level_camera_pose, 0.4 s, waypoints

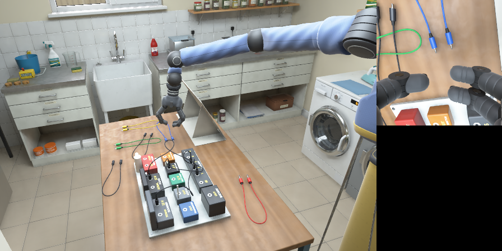R -127 748 1324, -15 99 -8, 99 14 -6, 25, tips 0 -25 159, 15 23 160, -15 23 160. Base. Camera 871, -2 50 87, 100 3 0
R468687581485599492599514494025t500500500i500500500m500500500 B500500500

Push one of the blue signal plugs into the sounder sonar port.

R470699587497600502595503530025
